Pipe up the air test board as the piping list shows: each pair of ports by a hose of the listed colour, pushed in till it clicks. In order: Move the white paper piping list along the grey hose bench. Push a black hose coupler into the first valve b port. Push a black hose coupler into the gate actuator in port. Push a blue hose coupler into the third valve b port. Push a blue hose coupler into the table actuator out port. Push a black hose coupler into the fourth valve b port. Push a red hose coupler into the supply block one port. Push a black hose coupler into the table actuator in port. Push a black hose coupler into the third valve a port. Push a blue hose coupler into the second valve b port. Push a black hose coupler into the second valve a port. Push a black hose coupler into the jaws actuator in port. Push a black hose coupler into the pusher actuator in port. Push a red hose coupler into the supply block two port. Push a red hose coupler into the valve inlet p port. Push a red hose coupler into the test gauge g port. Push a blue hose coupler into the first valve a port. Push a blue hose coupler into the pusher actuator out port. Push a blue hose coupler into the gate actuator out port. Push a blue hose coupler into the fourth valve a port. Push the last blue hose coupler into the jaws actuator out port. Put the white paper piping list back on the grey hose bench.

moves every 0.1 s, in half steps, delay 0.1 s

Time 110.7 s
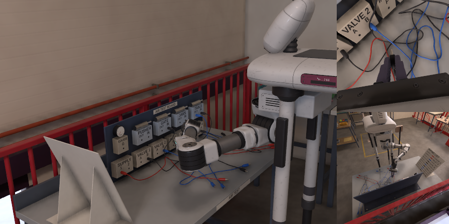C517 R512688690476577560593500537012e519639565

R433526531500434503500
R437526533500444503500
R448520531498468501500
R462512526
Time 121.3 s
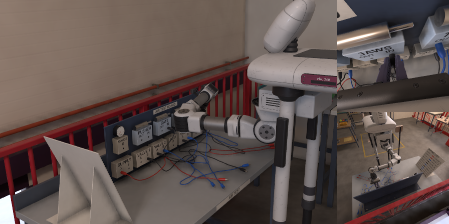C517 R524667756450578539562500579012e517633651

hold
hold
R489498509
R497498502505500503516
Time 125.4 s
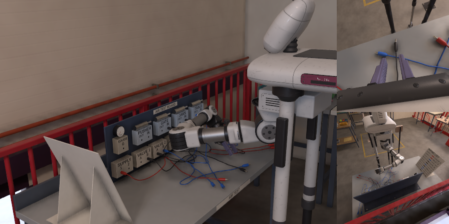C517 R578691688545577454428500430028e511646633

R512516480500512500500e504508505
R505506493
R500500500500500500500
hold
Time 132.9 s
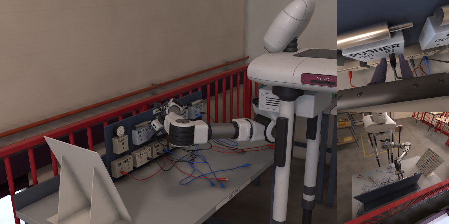C517 R476667695448575541562500579028e512621580

R537462491500508500500
R567460500498520501500
R594472512500528500500
R608492523499536498500
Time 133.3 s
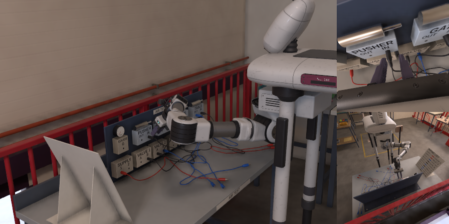C517 R484661694451575545567500574028e513617577

R610508532499540498500
R609516541500542500500
R608520542500544500500
R605524539499546498500
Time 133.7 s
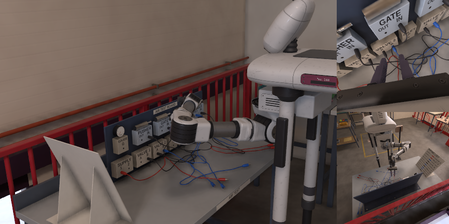C517 R508661701465575556585501552028e513618578

R604526534499548498500e490510526
R600528533499548498500
R599528534499550498500
R600530535499550498500
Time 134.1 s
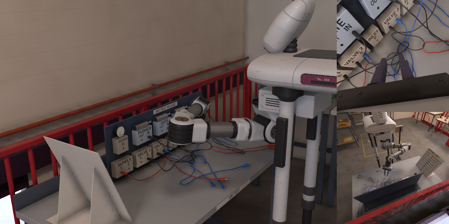C517 R530667708487576564598501519028e510620585

R601530534500550500500
R601530534500550500500
R600530533499550498500
R602528531499550498500
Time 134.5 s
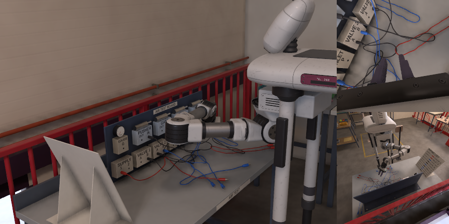C517 R552673716511576564598501481028e508625597

R603528530502550499500
R602530531500550500500
R603530530500550500500
R603528530500548500500
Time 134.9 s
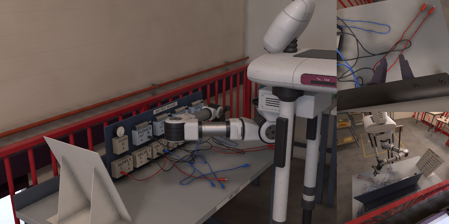C517 R575680723535576555584500446028e507629614

R605526529499548498500
R603522530500546500500
R603522530500544500500
R602522531500542500500
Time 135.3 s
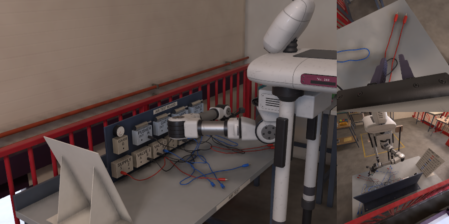C517 R597685730552576538560500420028e511635636

R599524531500540500500
R598524529500536500500
R594526528500532500500
R576520524500522500500
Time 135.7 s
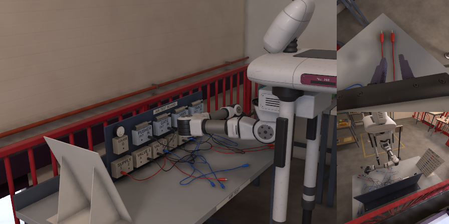C517 R619691736561577521533500406028e522641658

R553516519501512502500
R529508510
hold
hold
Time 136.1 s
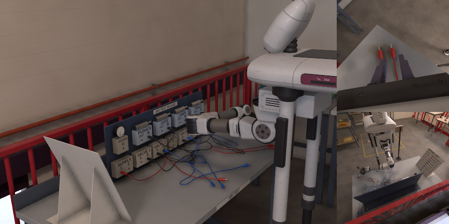C517 R632694740562577514521500402028e531644669

hold
hold
R513522507500504500500
R528544513499506498500
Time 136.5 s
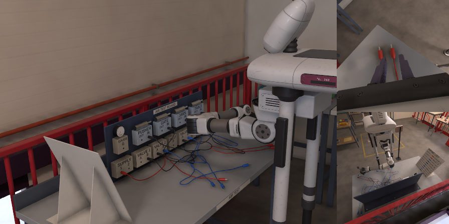C517 R632694740562577514522500402028e531644669

R533550512499504498500
R525542508500502500500
R515532503
R511522501500502500472
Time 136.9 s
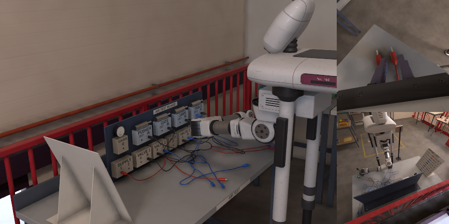C517 R638704743563577511518499402028e536649674

hold
R502504499
hold
hold
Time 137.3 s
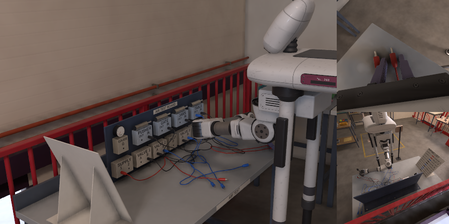C517 R639706743563577511518500402028e537651674

R502502499500500500500
hold
hold
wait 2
R493478495
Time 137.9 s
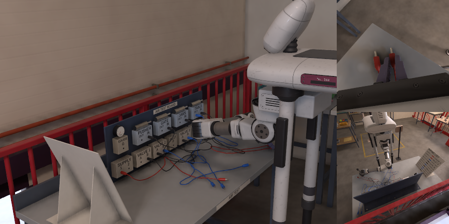C517 R639706743563576512518500402012e537651674

R483452491500498500500
R455436482500490500500
R429434475498480501500
R409440470498474501500
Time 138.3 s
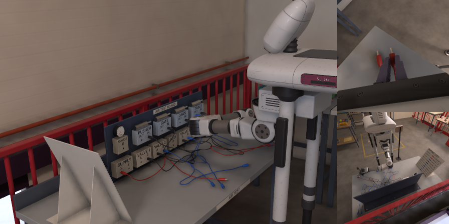C517 R635698741563577514521500402012e532646671

R403448468498470501500
R399456463498466501500
R398464459498464504500
R398470459498464504500
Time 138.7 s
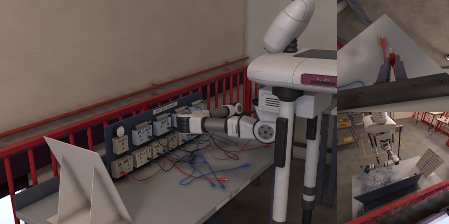C517 R614686734557577527543500410012e518636653

R397474457497462502500
R395482456497460502500
R396488453495460504500
R397490454495460504500
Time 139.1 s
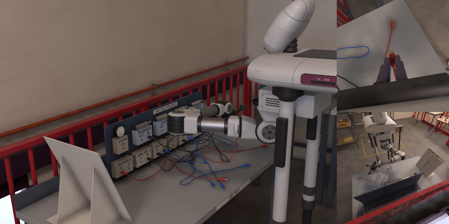C517 R591681724545579541567500426012e509628629

R398492456495458504500
R398496456497456502500
R394498454497456502500
R393502450498456501500
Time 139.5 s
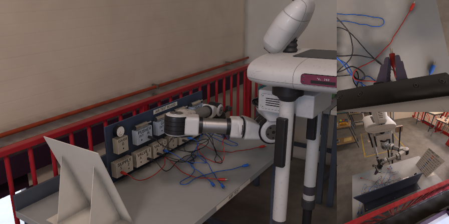C517 R569679714529581551587500451012e507621606

R394504447498456501500
R394508447500456500500
R394508447500454500500
R397508444501456502500
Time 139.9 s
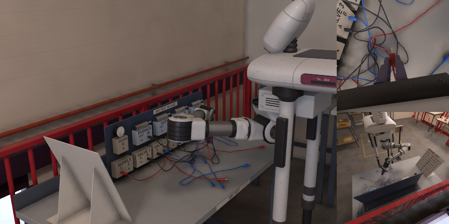C517 R545680703510582557598500482012e511620584

R398506443503456500500
R400506439504456502500
R402506432504456502500
R404508431504458502500
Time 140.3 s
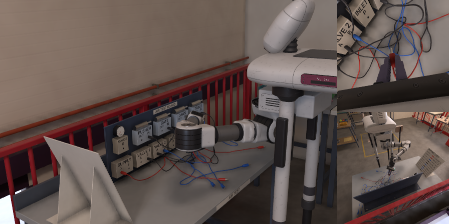C517 R523681690491580559599500516012e518621566

R404508431504458502500
R403510429502460503500
R401510428502462503500
R403510429501462502500e530512463
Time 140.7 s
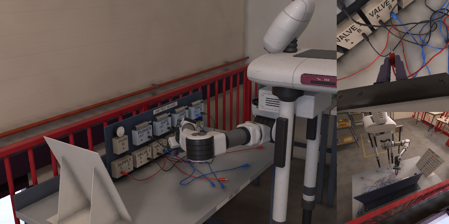C517 R502683674471578555589500546012e527625553

R404512431501464502500e524508473
R400516436501466502500e515514483
R399522447501468502500e502520496
R405534474501472502500
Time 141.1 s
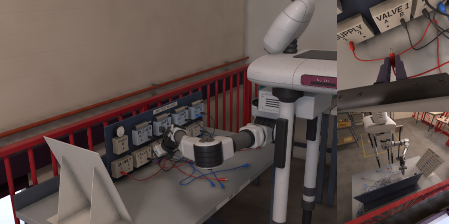C517 R480686660457577547574500568012e532628546

R416542501501478502500
R437532517498488501500
R459518520
R483506514
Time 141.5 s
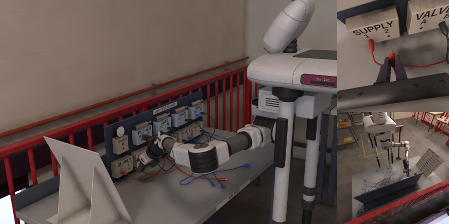C517 R462693657450577539562500579012e527634552

R497502505
hold
hold
hold
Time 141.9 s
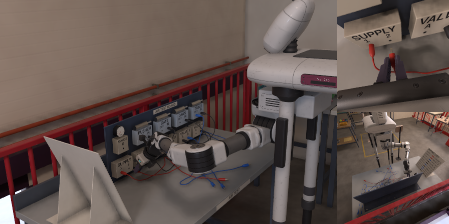C517 R460694659449577539562500579012e526635554

R491500507
R483502514
R480502516
R481500515
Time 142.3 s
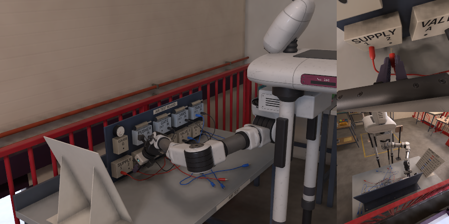C517 R458694661450577539562500579012e524635556

R481498515
R478498517
R474498518
R472498520
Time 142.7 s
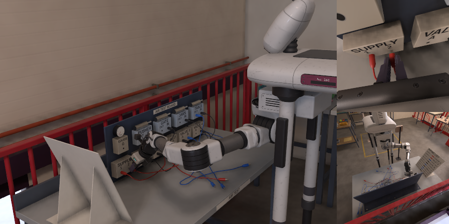C517 R454694664450577539562500579012e521636560

R477498516
hold
hold
R489498506
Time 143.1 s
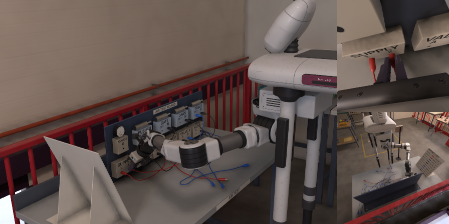C517 R453694665452579538562500579012e520635562

R496498501505500506516e507502489
R497498500
hold
hold
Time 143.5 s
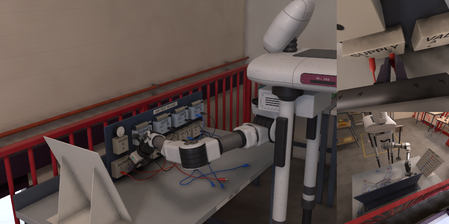C517 R453694665451578539562500579012e521635561

R500500500
hold
hold
hold
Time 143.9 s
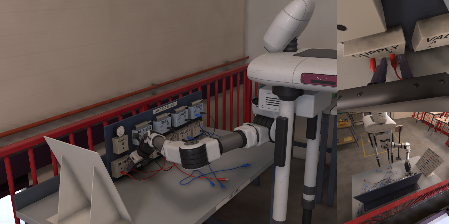C517 R453694665450577540562500579028e521635561

R517478496500504500500
R537456496500508500500
R565448504500520500500
R587454520500530500500
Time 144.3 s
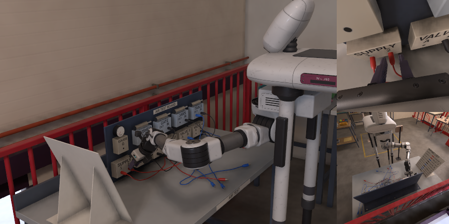C517 R457689664451577541564500577028e522632558

R601466530500536500500
R607474538500542500500
R609482543500546500500e504476499
R608488549499546498500
